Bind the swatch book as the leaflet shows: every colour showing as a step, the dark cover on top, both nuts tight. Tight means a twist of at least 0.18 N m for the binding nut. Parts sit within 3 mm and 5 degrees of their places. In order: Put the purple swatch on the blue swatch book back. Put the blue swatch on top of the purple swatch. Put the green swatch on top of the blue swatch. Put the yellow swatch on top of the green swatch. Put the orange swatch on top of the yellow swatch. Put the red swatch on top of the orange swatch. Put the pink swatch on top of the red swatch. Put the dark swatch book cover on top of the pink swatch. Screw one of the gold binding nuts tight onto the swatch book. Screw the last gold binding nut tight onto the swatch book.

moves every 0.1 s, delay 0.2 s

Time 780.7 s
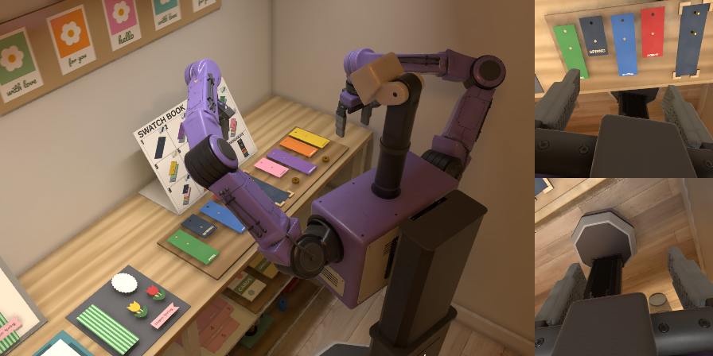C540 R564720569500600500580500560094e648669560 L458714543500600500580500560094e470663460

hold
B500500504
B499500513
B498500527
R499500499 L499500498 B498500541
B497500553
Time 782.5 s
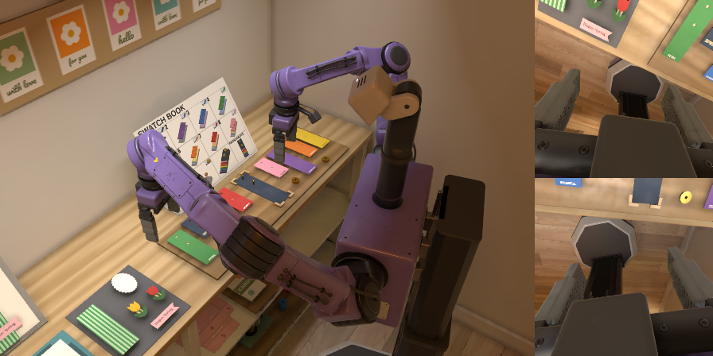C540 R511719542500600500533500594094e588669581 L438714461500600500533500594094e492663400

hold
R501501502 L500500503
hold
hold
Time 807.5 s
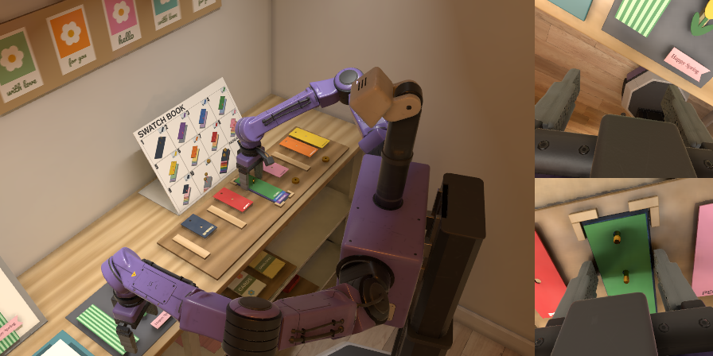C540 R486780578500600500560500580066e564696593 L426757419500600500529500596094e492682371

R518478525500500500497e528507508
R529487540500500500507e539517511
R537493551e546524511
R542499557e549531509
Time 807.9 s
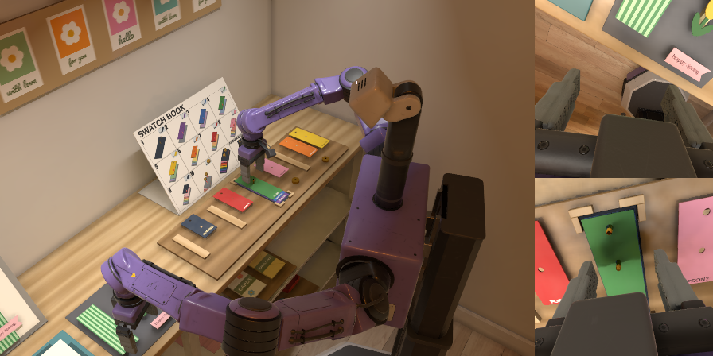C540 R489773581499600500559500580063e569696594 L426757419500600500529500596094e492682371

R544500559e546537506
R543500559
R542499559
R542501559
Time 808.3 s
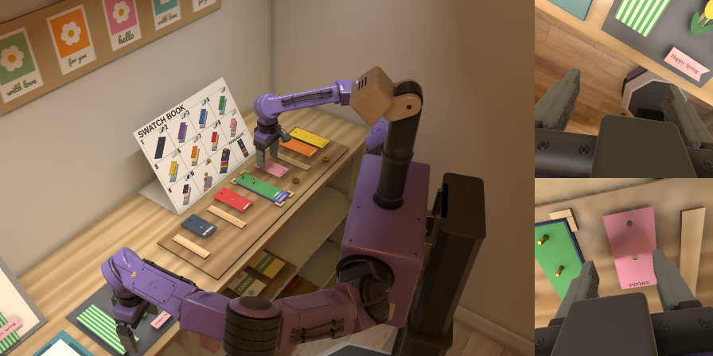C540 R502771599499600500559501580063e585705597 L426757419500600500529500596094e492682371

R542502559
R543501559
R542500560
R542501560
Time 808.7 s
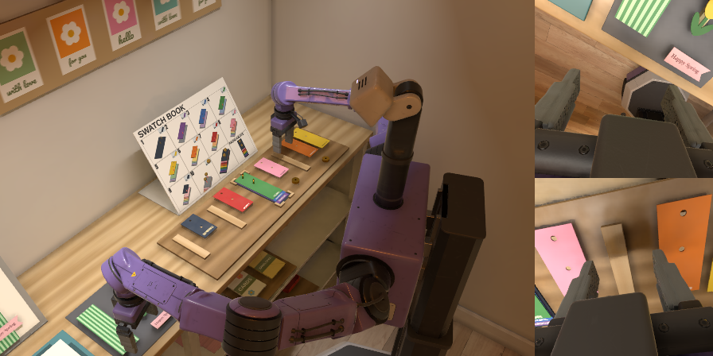C540 R516771618499600499559501581063e597718596 L426757419500600500529500596094e492682371

R540505558
R531512546
R521516531501500499500
R510513516
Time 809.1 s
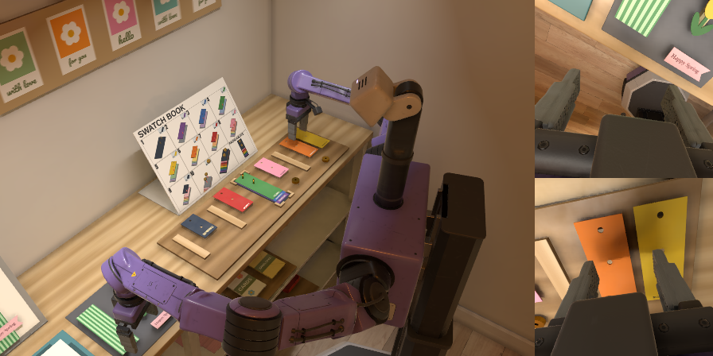C540 R530771638499600499559501581063e601724594 L426757419500600500529500596094e492682371

R504507507
hold
hold
hold
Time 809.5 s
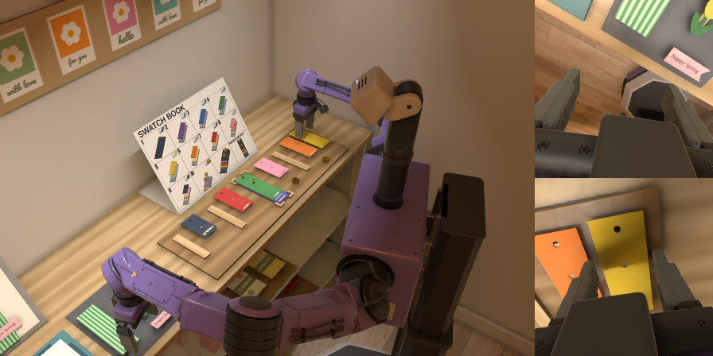C540 R535776646500600499559501581063e601724594 L426757419500600500529500596094e492682371

R500504500
R500509500
R499513499
R499513499
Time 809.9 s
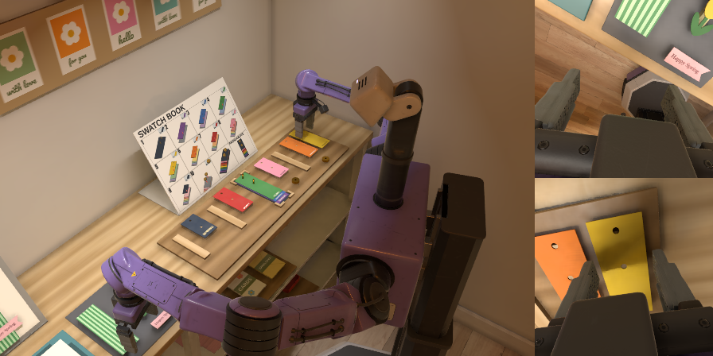C540 R535776646500600500559500581063e601724594 L426757419500600500529500596094e492682371

hold
R500504500
hold
R500501500500500500460
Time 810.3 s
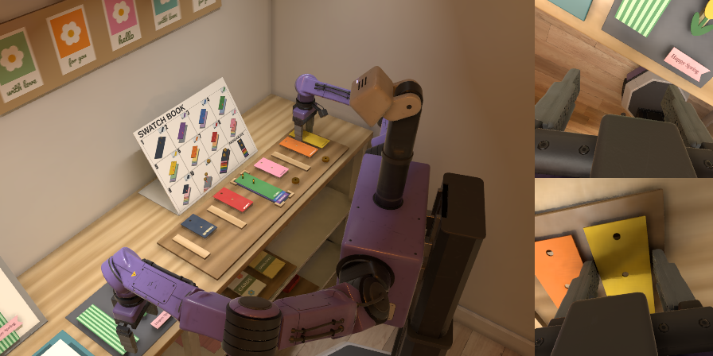C540 R535780646500600500559500581063e601724594 L426757419500600500529500596094e492682371

R500500500500500500460
R500500500500500500460
R500500500500500500490
R500498499500500500490
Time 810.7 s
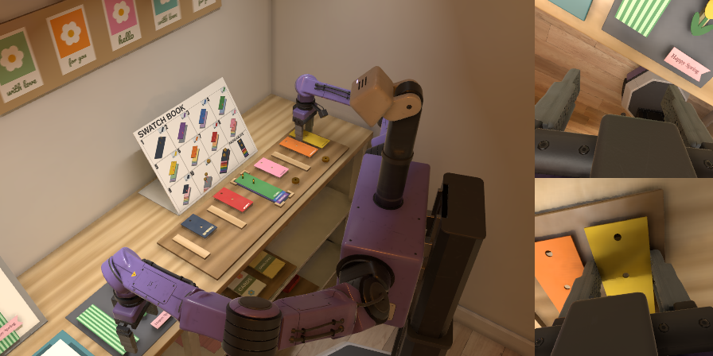C540 R535781646500600500559500581057e601724594 L426757419500600500529500596094e492682371

R500490499500500500490
R498481498
R493476492
R487477483
R478484469
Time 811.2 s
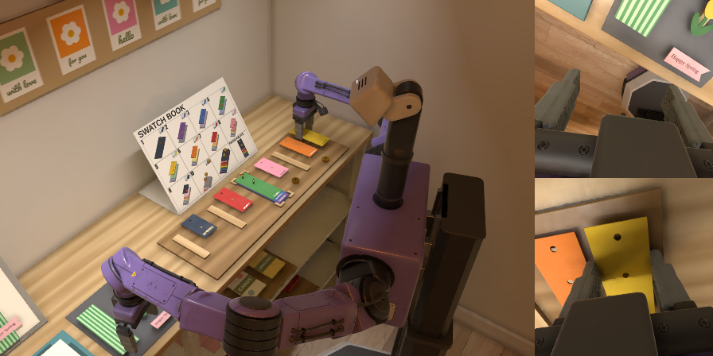C540 R535778646500600500559500580057e601724594 L426757419500600500529500596094e492682371

R471492457
R465497449
R463499445
R462500445
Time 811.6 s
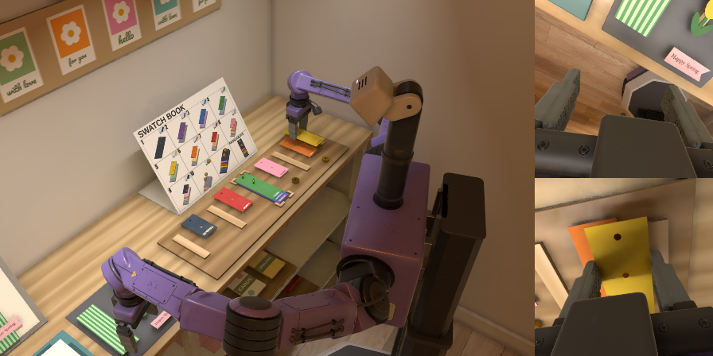C540 R527772635500600501559499580057e601722595 L426757419500600500529500596094e492682371

R462501445
R462500446
R462500445
R462499445
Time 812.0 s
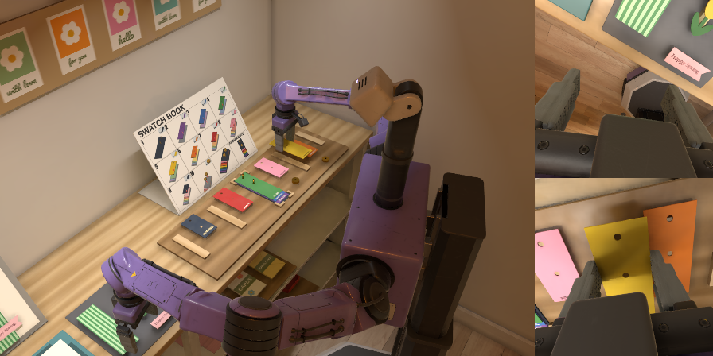C540 R514772617500600501559499581057e596716596 L426757419500600500529500596094e492682371

R462499446
R463499446
R464499448
R466500451
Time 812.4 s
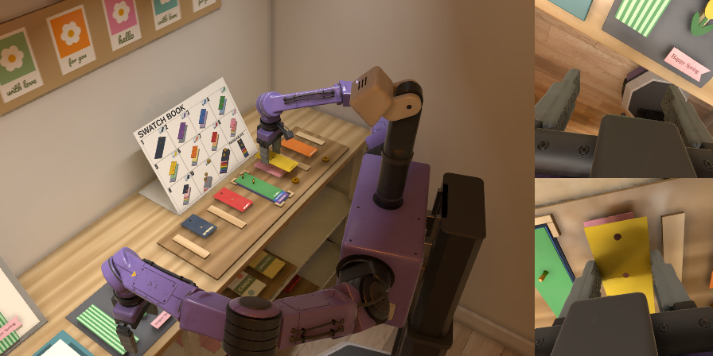C540 R503772601500600501559499581057e585706597 L426757419500600500529500596094e492682371

R468503456
R475507466
R483511477
R491509488
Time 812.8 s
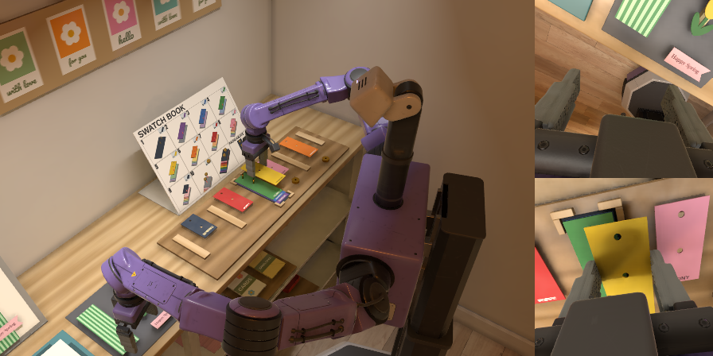C540 R491772584501600501559499581057e571696594 L426757419500600500529500596094e492682371

hold
R499502499
hold
R500500500
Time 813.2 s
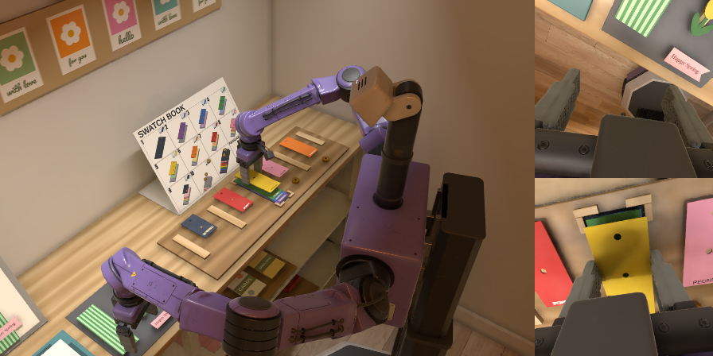C540 R486775578500600500559500580057e565694592 L426757419500600500529500596094e492682371

hold
R499500500
R498501499
R498502498500499500500
R499503498
R500505499
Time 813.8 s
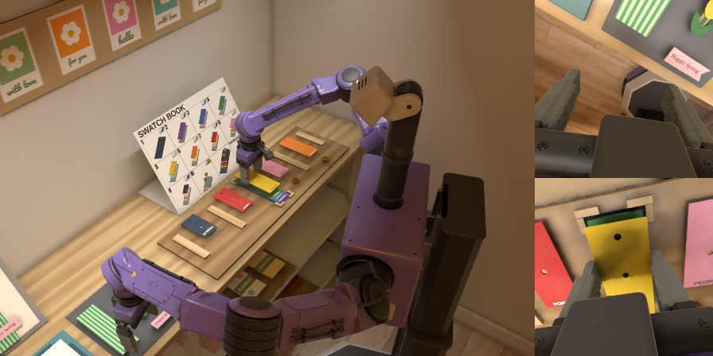C540 R486775578500600500559500581057e565694592 L426757419500600500529500596094e492682371

R501507500
R501507500
hold
hold
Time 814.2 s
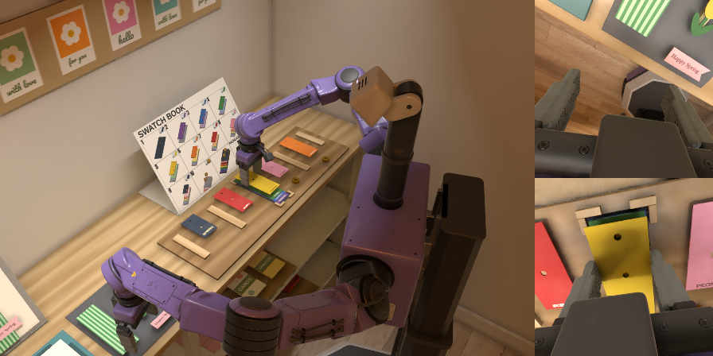C540 R486776578500600500559500581057e564694592 L426757419500600500529500596094e492682371

hold
hold
R500503500
R500507500500500500515
R500507500500500500509
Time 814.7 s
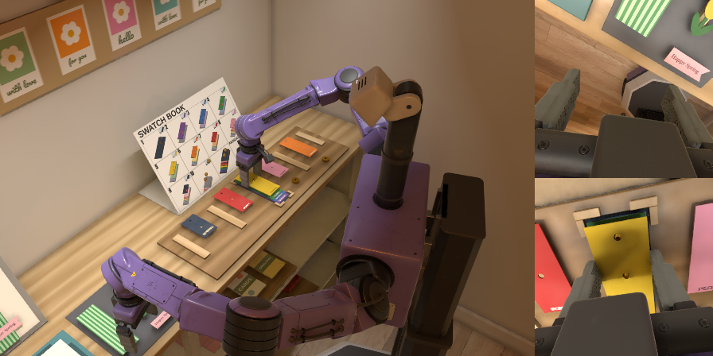C540 R486778578500600500559500581057e564695592 L426757419500600500529500596094e492682371

hold
hold
R500498500
R500489500
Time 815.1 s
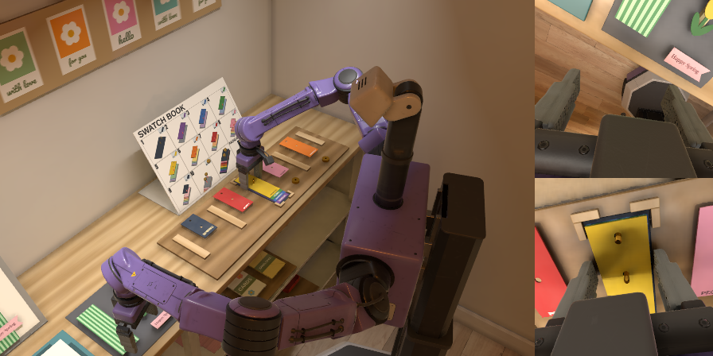C540 R486780578500600500559500581066e563695592 L426757419500600500529500596094e492682371

R501479502
R507475511e516498503
R516478522500500500503e527505507
R527486536e538516511
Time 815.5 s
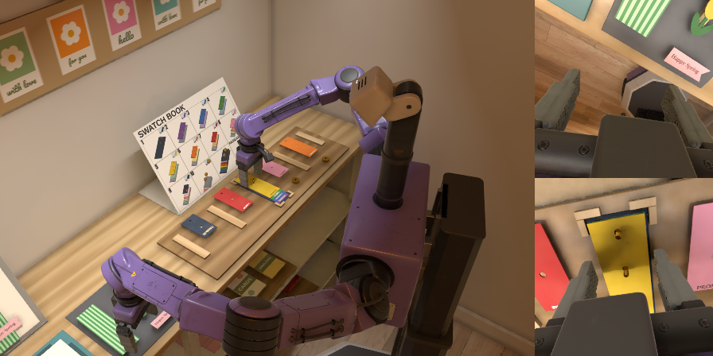C540 R486776578500600500559500581066e564694592 L426757419500600500529500596094e492682371

R534494547500500500497
R538499553
R539501555
R541500555
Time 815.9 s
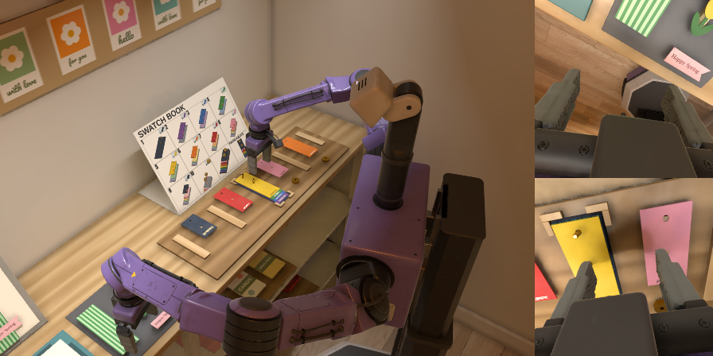C540 R495771590499600500559501581064e575698595 L426757419500600500529500596094e492682371

R542500555
R542500555
R541500556
R539502554
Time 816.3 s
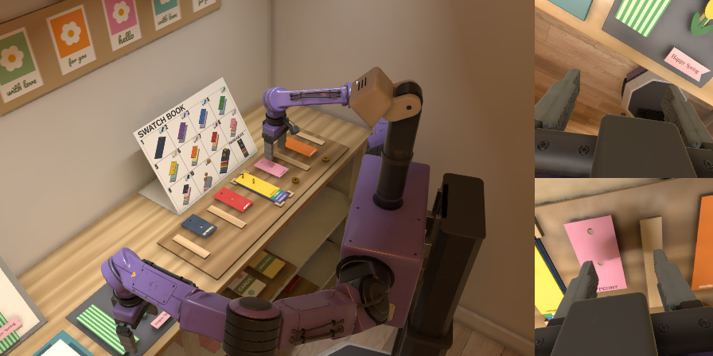C540 R508770609499600500559501581065e591710597 L426757419500600500529500596094e492682371

R537505549
R529512537
R519516524501501499500
R509514512
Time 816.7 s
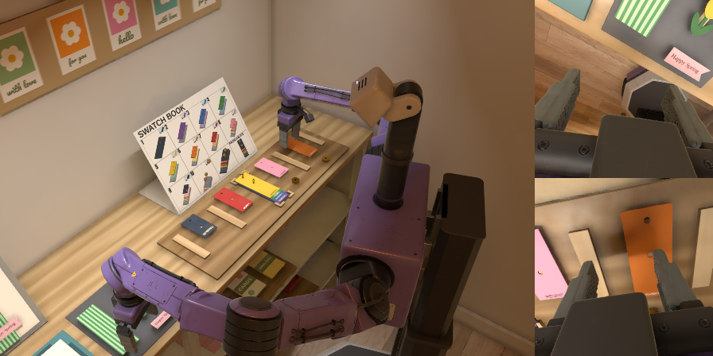C540 R521771626499600499558501581065e599722595 L426757419500600500529500596094e492682371

R504508505
hold
hold
hold
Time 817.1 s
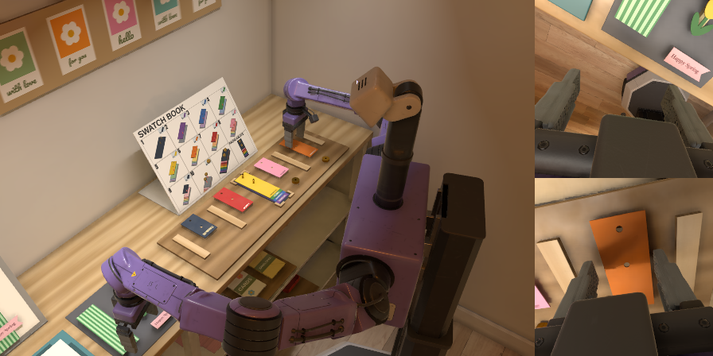C540 R525776630499600500559500581065e601725594 L426757419500600500529500596094e492682371

R500504501
R500509502
R500513502
R500513502
R501510501
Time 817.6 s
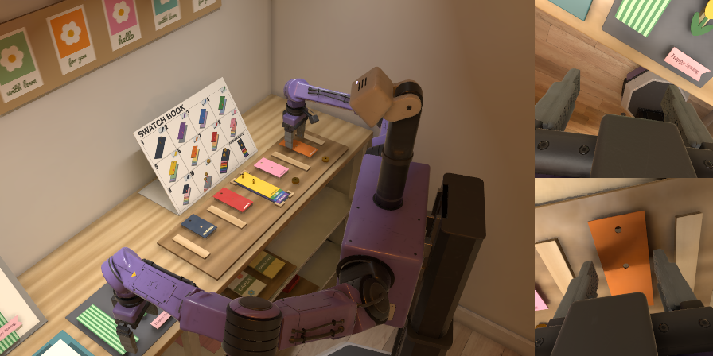C540 R525776630500600500559500581065e601725594 L426757419500600500529500596094e492682371

hold
hold
R500500500500500500460
R500500500500500500460
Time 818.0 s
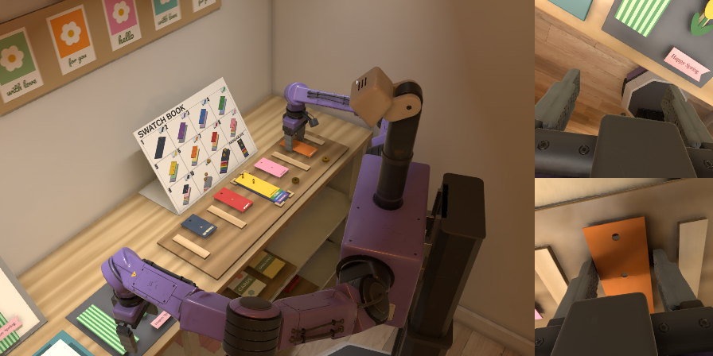C540 R525780631500600500559500581065e601725594 L426757419500600500529500596094e492682371

R500500500500500500490
R500500500500500500490
R500498499500500500490
R499489500
R498480498
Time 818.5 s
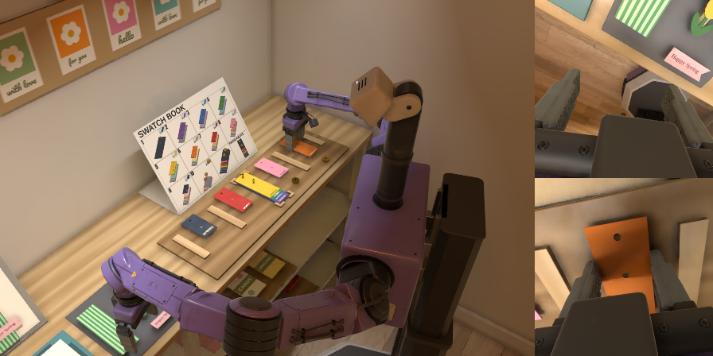C540 R525781631500600500559500581057e601725594 L426757419500600500529500596094e492682371

R492475490
R484477478
R473484465
R466491455
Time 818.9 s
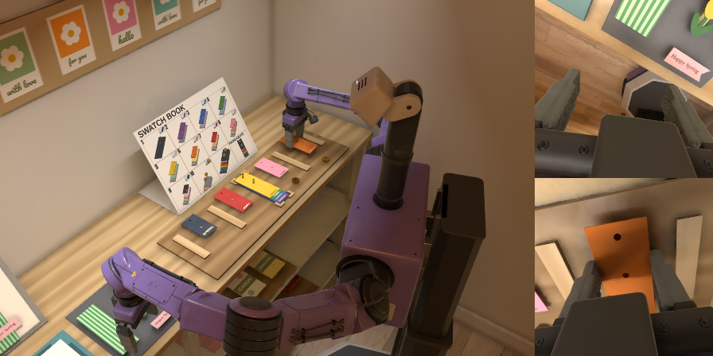C540 R524775630499600500559500581057e601724594 L426757419500600500529500596094e492682371

R461497448
R459499444
R459501443
R460500442
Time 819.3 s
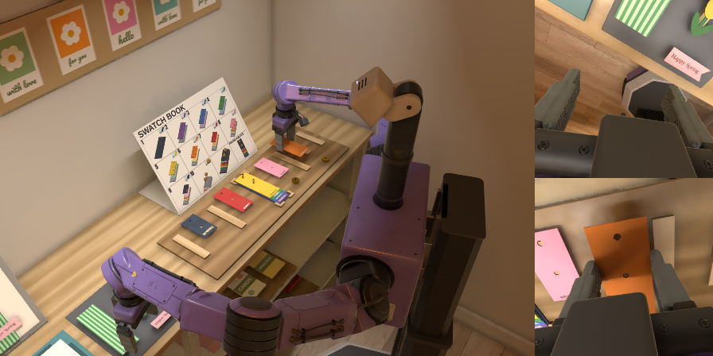C540 R514771617500600501559499581057e595716596 L426757419500600500529500596094e492682371

R460501442
R460502443e455469493
R462502446
R465504451
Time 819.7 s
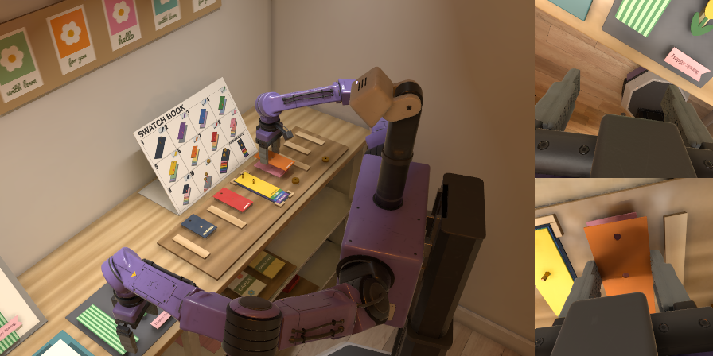C540 R500771598501600501559499581057e583702596 L426757419500600500529500596094e492682371

R473507462
R482511474
R490509486
hold
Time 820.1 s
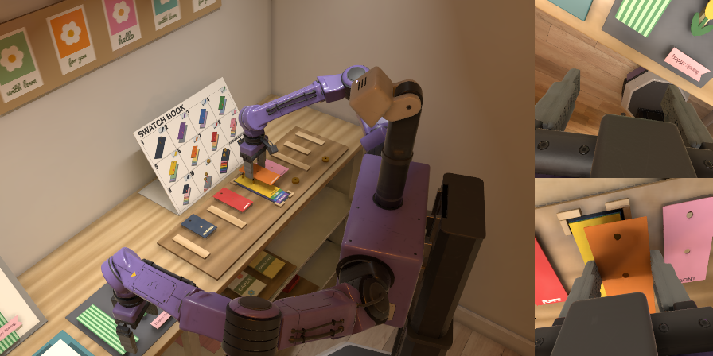C540 R488773581501600501559499581057e568693593 L426757419500600500529500596094e492682371

hold
hold
hold
R500501500499500501500
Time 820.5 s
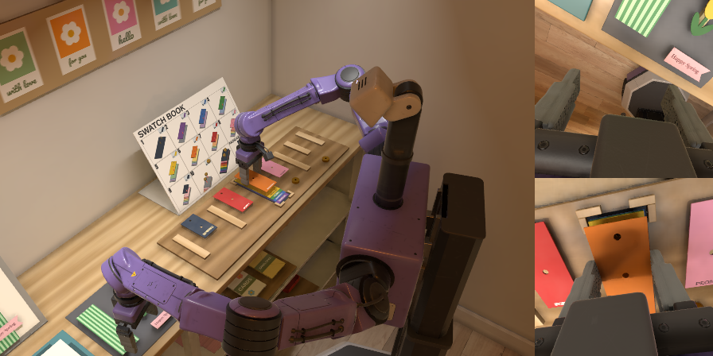C540 R486775578500600500559500581057e564693592 L426757419500600500529500596094e492682371

R501501501
R501503501
R501504501
R500506500
R500506499
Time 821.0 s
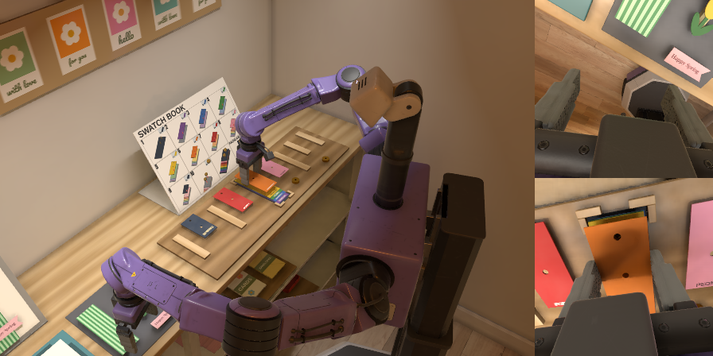C540 R486776578499600499559501581057e565693592 L426757419500600500529500596094e492682371

R500505499
hold
hold
hold
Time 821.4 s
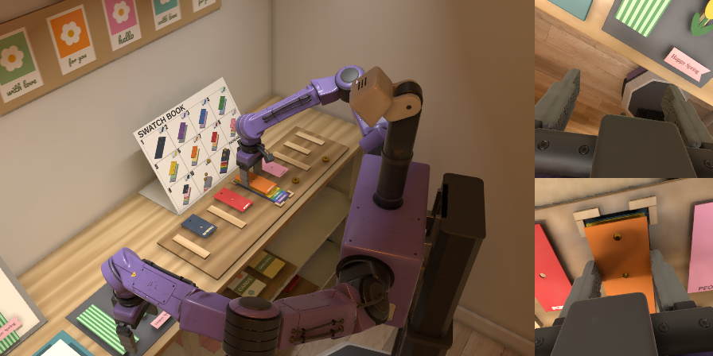C540 R486778578499600499559501581057e564694592 L426757419500600500529500596094e492682371

R500502501
R500504501500500500514
R500504501500500500509
hold
hold
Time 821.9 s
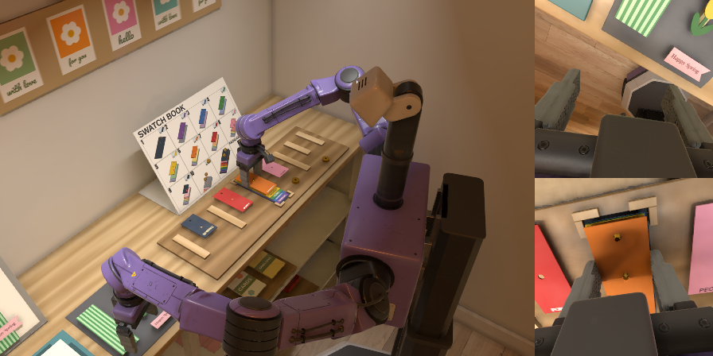C540 R486778578499600499559501581057e564694592 L426757419500600500529500596094e492682371

R500498500
R501492500
R500484499e505497500
R493479492e498494497
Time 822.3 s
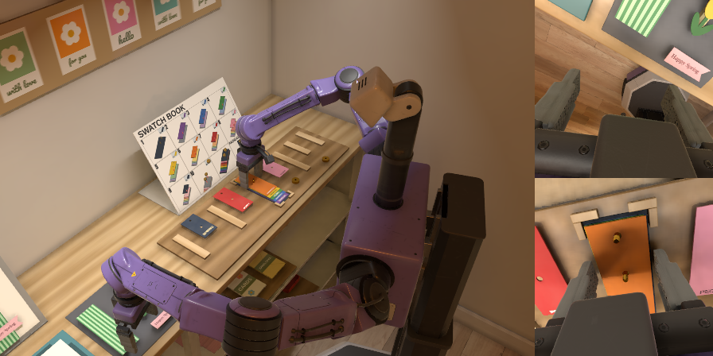C540 R486779578499600499559501581066e564694592 L426757419500600500529500596094e492682371

R485479482500500500503e486490492
R474485470e471487486
R467492461500500499495e460486480
R464500458e455489476
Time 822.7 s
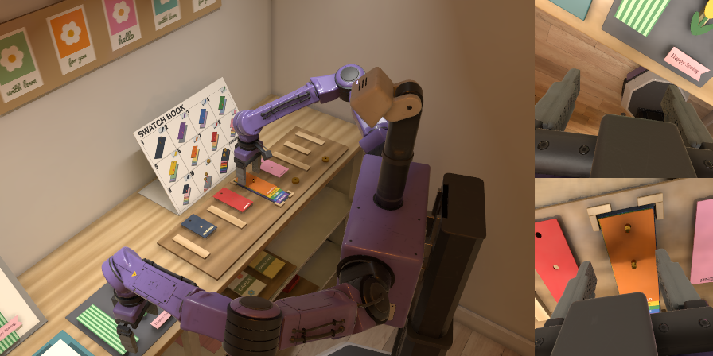C540 R483772575499600499559501581069e563692591 L426757419500600500529500596094e492682371

R466505460e457494476
R475511470501500500500e468500482
R485514481
R494512492
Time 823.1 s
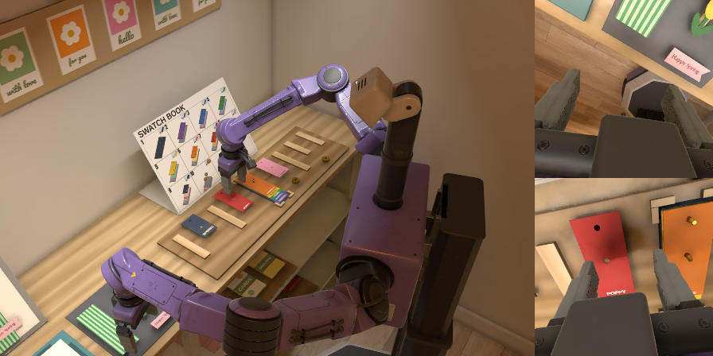C540 R473772563500600499559500581064e549688584 L426757419500600500529500596094e492682371

hold
hold
hold
hold
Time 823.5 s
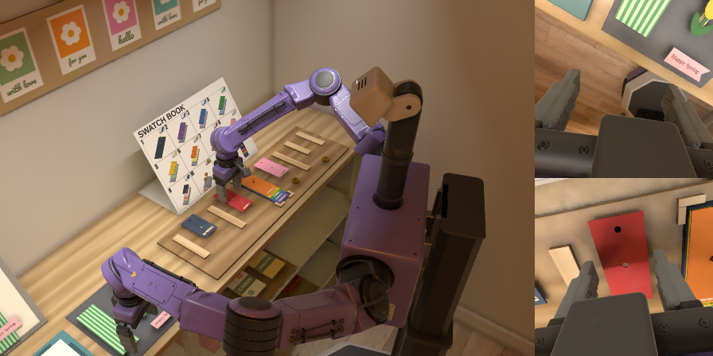C540 R469776558500600500559500580064e543689581 L426757419500600500529500596094e492682371

R500504500
R500509500499499500500
R500514500
R500514501
R500510501500500500500
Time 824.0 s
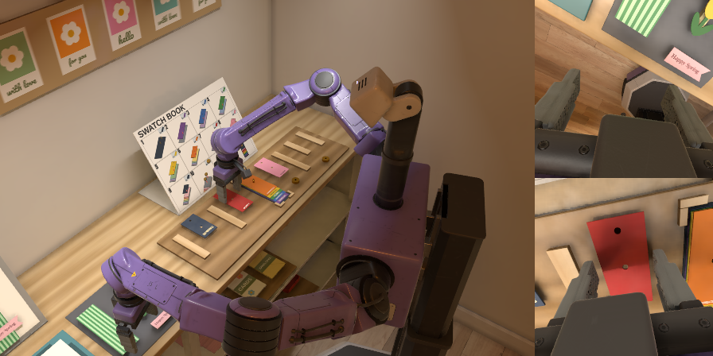C540 R469777558500600500559500581064e543690581 L426757419500600500529500596094e492682371

hold
hold
R501500500500500500460
R501500500500500500460
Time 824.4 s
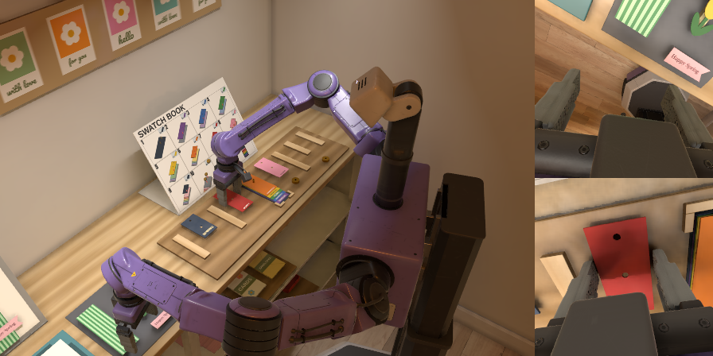C540 R469780559500600499559501581064e542691581 L426757419500600500529500596094e492682371

R500500500500500500490
R500499500500500500490
R500498500500500500490
R500491500
R501483501
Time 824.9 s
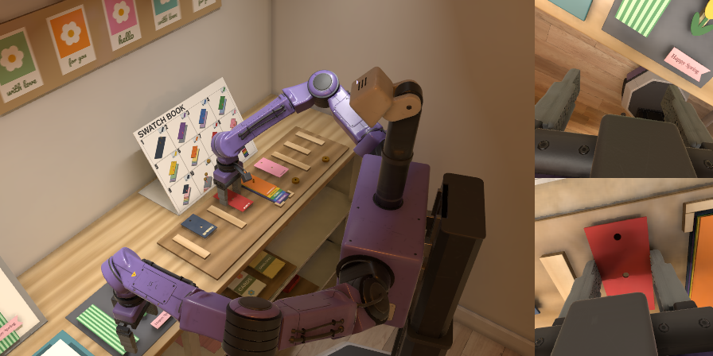C540 R469780559500600500559501581057e542691581 L426757419500600500529500596094e492682371

R506476507
R513475515e521493510
R524482528e532499518
R532492537e540506523
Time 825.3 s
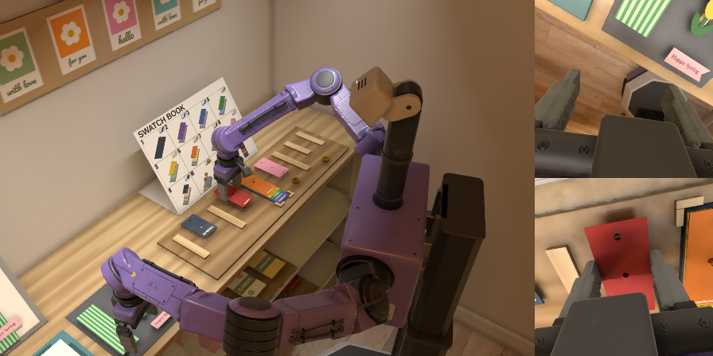C540 R469776559500600500559501581057e544689581 L426757419500600500529500596094e492682371

R537501542
R535505540
R527509531
R517511520
